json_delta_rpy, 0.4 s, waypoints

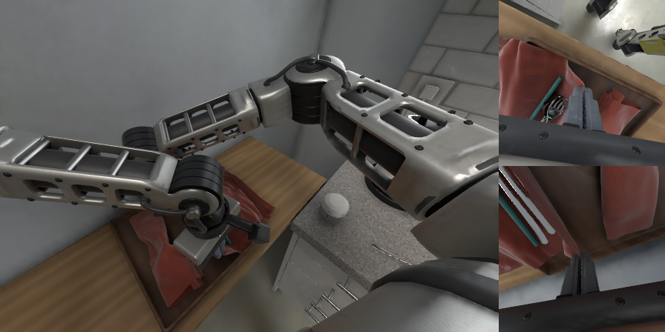R 476 55 57, 37 7 -93, -18 98 0, 2. L 275 -26 59, 0 0 -100, -59 81 0, 2. Base. Head -22 45. Camera 115 -31 448, 66 -27 -71, -37 -93 0

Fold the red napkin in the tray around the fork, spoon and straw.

{"right": {"position": {"x": 6.0, "y": -11.2, "z": 4.6}, "rotation": {"roll": 0.3, "pitch": -0.2, "yaw": 10.7}, "grip": 0.00}, "left": {"position": {"x": 4.5, "y": -12.3, "z": 4.8}, "rotation": {"roll": -0.5, "pitch": 0.1, "yaw": -10.7}, "grip": 0.00}, "head": {"pan": 0.1, "tilt": 0.0}}
